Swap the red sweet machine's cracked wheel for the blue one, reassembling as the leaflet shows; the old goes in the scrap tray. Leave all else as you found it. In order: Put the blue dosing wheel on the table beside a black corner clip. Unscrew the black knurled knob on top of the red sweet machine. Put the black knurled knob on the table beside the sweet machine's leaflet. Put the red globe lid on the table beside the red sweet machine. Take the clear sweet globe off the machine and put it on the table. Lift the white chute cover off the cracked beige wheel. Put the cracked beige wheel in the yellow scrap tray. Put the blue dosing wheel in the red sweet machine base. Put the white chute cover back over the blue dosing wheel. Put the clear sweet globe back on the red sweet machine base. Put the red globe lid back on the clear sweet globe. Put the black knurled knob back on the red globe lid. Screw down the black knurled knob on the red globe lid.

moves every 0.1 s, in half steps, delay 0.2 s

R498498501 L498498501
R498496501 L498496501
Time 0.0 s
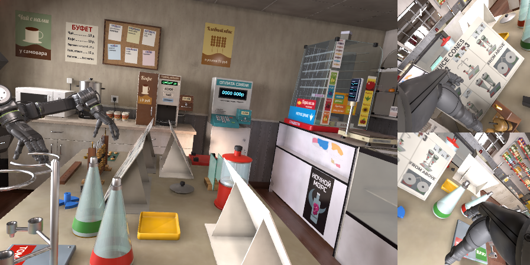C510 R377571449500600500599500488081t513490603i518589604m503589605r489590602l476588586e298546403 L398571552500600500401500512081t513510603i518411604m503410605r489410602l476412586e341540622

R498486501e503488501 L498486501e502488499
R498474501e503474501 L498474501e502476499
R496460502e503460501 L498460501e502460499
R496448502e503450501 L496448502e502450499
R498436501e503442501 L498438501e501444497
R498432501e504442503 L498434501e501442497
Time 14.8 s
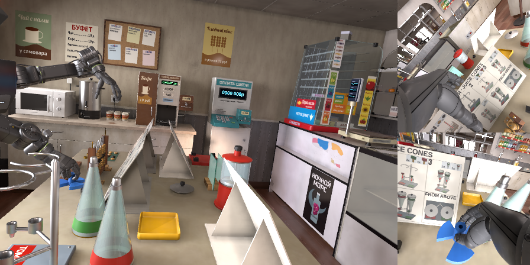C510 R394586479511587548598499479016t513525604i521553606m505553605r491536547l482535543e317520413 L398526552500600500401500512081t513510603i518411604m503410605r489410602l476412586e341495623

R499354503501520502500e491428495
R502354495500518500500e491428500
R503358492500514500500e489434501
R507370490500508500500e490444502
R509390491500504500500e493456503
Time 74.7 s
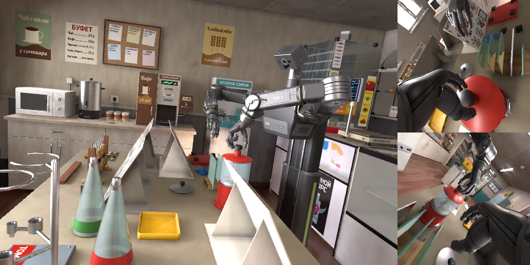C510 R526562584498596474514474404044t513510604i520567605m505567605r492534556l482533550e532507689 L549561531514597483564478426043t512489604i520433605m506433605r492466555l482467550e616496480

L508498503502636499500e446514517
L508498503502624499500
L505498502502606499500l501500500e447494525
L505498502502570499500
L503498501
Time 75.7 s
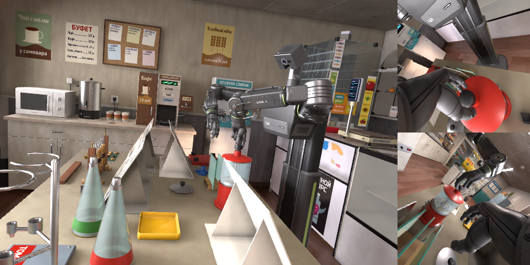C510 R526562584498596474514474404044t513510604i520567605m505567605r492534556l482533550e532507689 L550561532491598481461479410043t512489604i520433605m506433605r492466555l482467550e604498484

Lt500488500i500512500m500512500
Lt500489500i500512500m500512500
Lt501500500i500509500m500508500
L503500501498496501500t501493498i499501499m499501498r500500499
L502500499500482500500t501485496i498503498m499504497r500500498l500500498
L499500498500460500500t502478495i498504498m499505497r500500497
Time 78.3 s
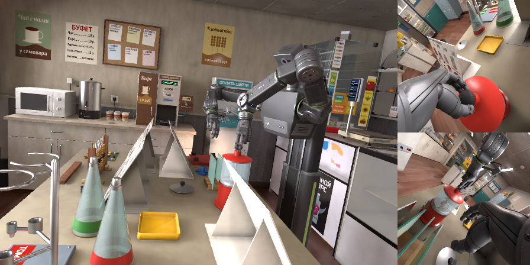C510 R526562584498596474514474404044t513510604i520567605m505567605r492534556l482533550e532507689 L549561531499598521498479598027t511482605i521443605m505442605r491465547l482465543e595470504

hold
Lt503481495m500508498r500499500
hold
Lt502485497i499506499m500506499
Lt500495499i499502499m500502499
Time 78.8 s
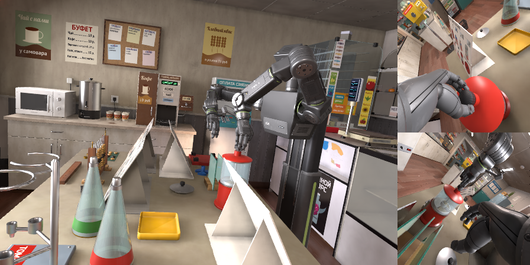C510 R526562584498596474514474404044t513510604i520567605m505568605r492534556l482533550e532507689 L549561531494598520476479595027t512482605i521443605m505442605r492465547l482465543e594469506

L502500499500504500500t499501500i500499500m500500499r500501500
L502500499500516500500t499501500i500499500m500499500
L502498499500536500500t500502500i500498500m500498500
L500498500500572500500t500502500i500498500m500497500
L498498501500606500500t500505500i500493500m500494500r500500501l500501501e535502470
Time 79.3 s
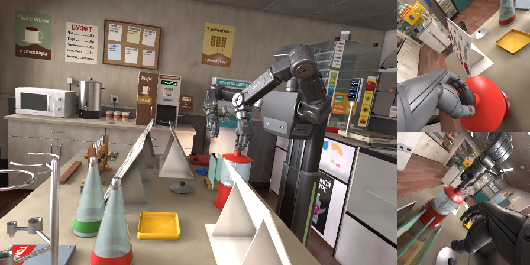C510 R526562584498596474514474404044t513510604i520567605m505567605r492534556l482533550e532507689 L549561530496598520485479597032t512485605i521441605m505440605r492465547l482465543e595469506

L496500502500628500500i500493500m500494500l500500502e545520446
L499500503500636500500t501502500r500501505l500501503e557554418
L500500504500638500500r500501504e564586401
L499500503501638502500i499499500m500499500l501502504e571604402
L499500503501636502500r500500502e568600419
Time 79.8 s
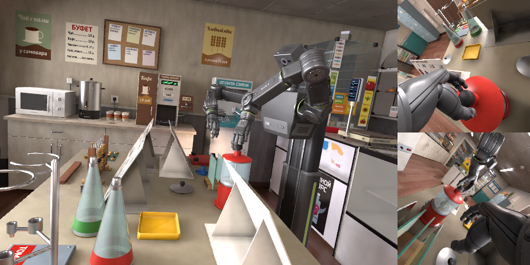C510 R526562584498596473514474404044t513510604i520567605m505567605r492534556l482533550e532507689 L549561531515598515567478571043t512489605i521434605m505434605r492466551l482466546e605477493

L502500504501636502500l500501503
L502498504501638502500r500500502
L503498505501638502500r500500502l500500501
L503498505502638504500
L504500505503638501500
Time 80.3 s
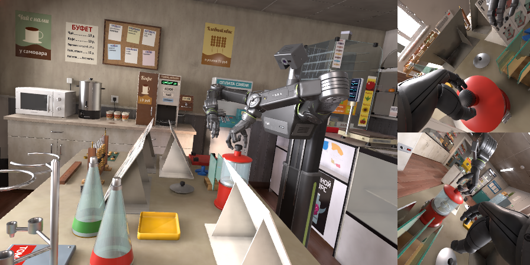C510 R526562584498596474514474404044t513510604i520567605m505567605r492534556l482533550e532507689 L549561531521598494595478477043t512489605i520433605m505433605r492466554l482467550e616492481

L506498504503638501500e481530498
L506498504503638501500
L507498506503638501500
L506498504502636499500e444514517
L508500503502624499500
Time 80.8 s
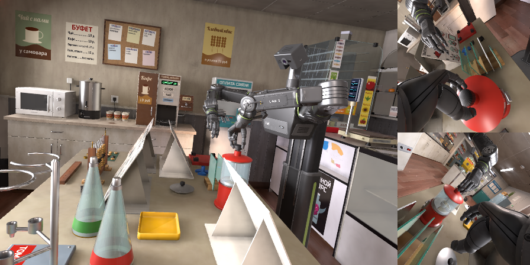C510 R526562584498596474514474404044t513510604i520567605m505567605r492534556l482533550e532507688 L549561531505598479528478406043t512489605i520433605m505433605r492466555l482467550e613499480

L505498502502606499500e449492524
L505498502500568500500
L503498501500534500500
hold
hold
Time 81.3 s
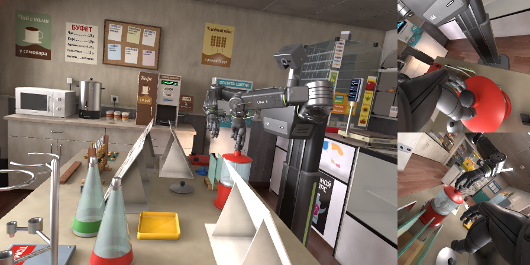C510 R526562584498596474514474404044t513510604i520567605m505568605r492534556l482533550e532507689 L550561532491598481462479410043t512489605i520433605m505433605r492466555l482467550e604498484

hold
Lt500497500i500503500m500502500
L503500501t500491500i500508500m500508500
Lt500488500i500512500m500511500
Lt500488500i500512500m500511500
L503500501500498500500t500499499i500509500m500509500
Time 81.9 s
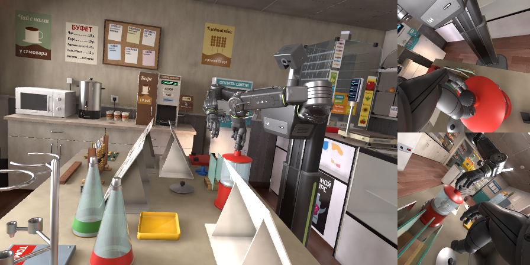C510 R526562584498596474514474404044t513510604i520567605m505567605r492534556l482533550e532507689 L550561532491598481461479410031t512484605i520440605m505440605r492466555l482467550e604498484

L503500501500496500500t501492498i500502499m500501499
L502500499500482500500t502483496i499504498m500503498r500500498l500500498
L499500498500460500500t502477494i499505497m500505497l501500498
L500498500500424500500t502479495i499507498r500500497e531486490
L498498501500394500500t503480495i499510498m499509497l501499498
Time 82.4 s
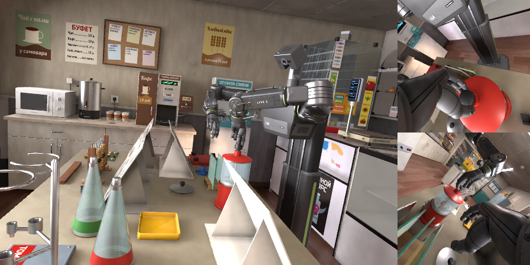C510 R526562584498596474514474404044t513510604i520567605m505567605r492534556l482533550e532507689 L549561532493598481470479407028t512482605i520442605m506441605r492466554l482467548e605498483

L496498502500374500500t503486497i499508499m499507498r500500498
L496498502500366500500t504484497i498508498m500508498r500500498l500500498e545470492
L497498499501362502500t504482496i498509498r500500498l500500498e541474494
L497498499501362502500t504480495i498510497m500508497r500500498e531486494
L498498496501362502500r500500498l500500498e518498496
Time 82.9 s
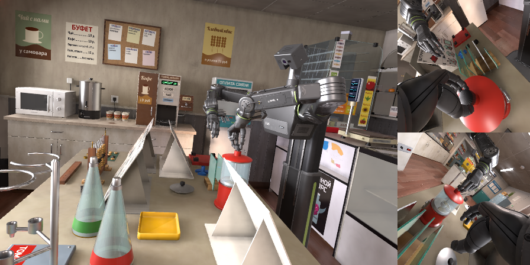C510 R526562584498596474514474404044t513510604i520567605m505567605r492534556l482533550e532507689 L549561531512598482555478419028t511482605i520442605m505442605r492466550l482467546e615493481

L498498496501362502500t505480495r500499498l500499498
L498498496501362502500
L500498496499362503500
L500498496499362503500e449468528
L501498497498362501500r499499499l500499499e435456541
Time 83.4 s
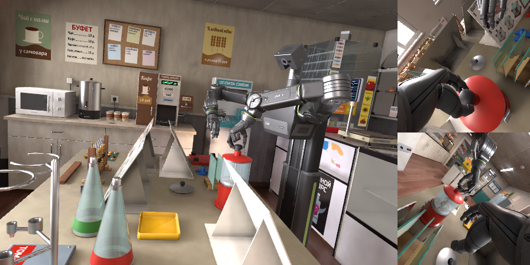C510 R526562584498596474514474404044t513510604i520567605m505568605r492534556l482533550e532507689 L549561531521598502597478507027t512482605i520442605m505442605r492466548l482466543e615491481

L503498496498362501500e429440555
L504498498497362499500e426424577
L505498497497362499500e428414591
L505498497497364499500e436418599
L505498497497376499500e446438587
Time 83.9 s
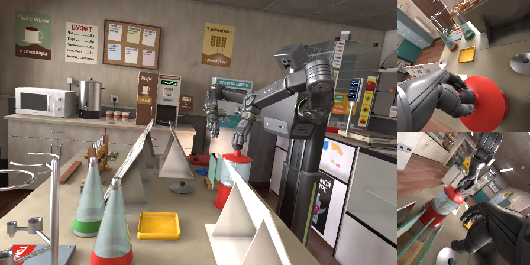C510 R526562584498596474514474404044t513510604i520567605m505568605r492534556l482533550e532507688 L549561531509598520543478588027t512482605i520442605m505442604r491465547l482465542e602478494

L506498499497394499500e458458571
L504496498497430499500e475472549
L502494499e488480535
L502490499e498486519
L502488499e502490508
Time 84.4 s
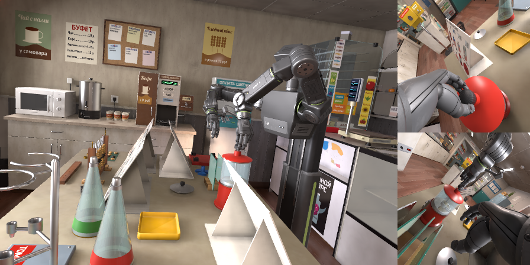C510 R526562584498596474514474404044t513510604i520567605m505567605r492534556l482533550e532507688 L549560531494598520476479595027t513482605i520442605m505442604r491465547l482465542e594468508

Lt503483496i499509498m500506499r500499500
Lt502486497i499508498m500505499
L502498499
hold
Lt501486497
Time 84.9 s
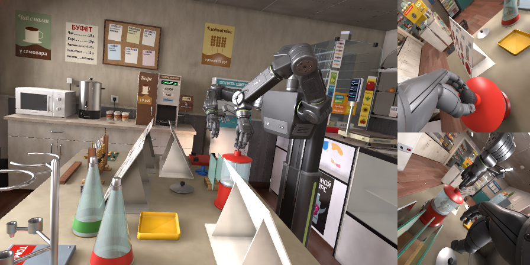C510 R526562584498596474514474404044t513510604i520567605m505567605r492534556l482533550e532507689 L549559530494598520476479595027t514482605i520442605m505442605r491464547l482465542e595467509

L503496501
L503478501
L503460496
L507456481500502500500
L510464460500504500500
